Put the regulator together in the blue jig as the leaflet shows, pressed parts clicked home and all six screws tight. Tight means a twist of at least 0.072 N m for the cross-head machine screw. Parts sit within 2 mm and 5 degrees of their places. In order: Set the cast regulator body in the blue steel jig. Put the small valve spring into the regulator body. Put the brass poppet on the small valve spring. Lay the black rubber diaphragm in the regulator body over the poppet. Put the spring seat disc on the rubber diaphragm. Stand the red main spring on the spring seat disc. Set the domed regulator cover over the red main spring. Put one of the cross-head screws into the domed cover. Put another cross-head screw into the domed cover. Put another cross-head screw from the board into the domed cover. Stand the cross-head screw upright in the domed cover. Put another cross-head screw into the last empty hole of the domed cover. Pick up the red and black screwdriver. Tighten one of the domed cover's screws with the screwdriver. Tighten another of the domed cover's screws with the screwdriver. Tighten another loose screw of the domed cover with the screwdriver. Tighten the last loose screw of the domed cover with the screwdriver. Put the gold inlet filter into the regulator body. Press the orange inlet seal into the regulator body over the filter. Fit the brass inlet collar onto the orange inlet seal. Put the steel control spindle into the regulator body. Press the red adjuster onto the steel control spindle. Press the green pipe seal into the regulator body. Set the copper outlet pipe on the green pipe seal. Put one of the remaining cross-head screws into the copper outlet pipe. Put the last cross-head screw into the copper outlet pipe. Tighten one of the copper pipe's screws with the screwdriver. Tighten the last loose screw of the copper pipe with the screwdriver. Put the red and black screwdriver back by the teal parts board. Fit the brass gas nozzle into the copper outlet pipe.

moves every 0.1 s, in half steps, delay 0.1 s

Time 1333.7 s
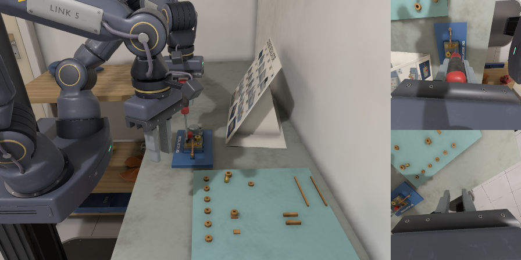C528 R478586369500600500449500414026e404500366 L487589442500600501403500526029e452523512

L500502500500624500500e527536513
L500502500500624500500
L500502500500620500500
L500502500499624501500e525540509
L500502500500624500500
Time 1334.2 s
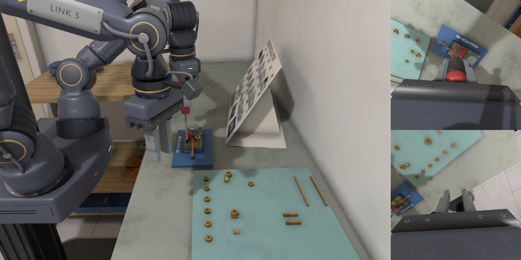C528 R478586369500600500449500414026e404500366 L488589442500600500476500597029e458531515

L499502499500624500500
L497502500500616500500e524538504
L497496500500574500500
L499492501499524501500
L500490503499460501500
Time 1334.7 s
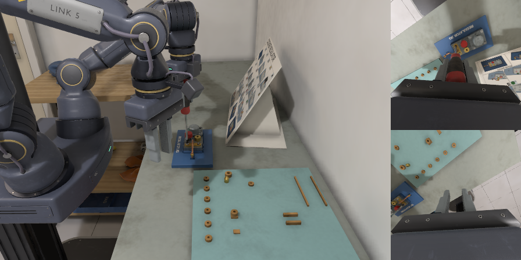C528 R478586369500600500449500414026e404500366 L488589442500600500557500582029e463539515

L499494504500410500500
L497496503500382500500e480468497
L497498503500378500500
L497498503500378500500
L497498503501382499500e477468494
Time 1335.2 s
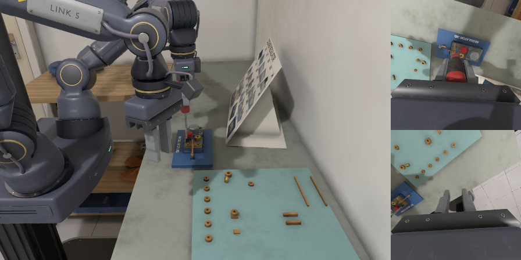C528 R478586369500600500449500414026e404500366 L488589442500600500478500597029e459533515

L496498501501380499500
L496498501499378499500
L496498501499380499500e477472491
L494498503500380500500
L496498501500380500500
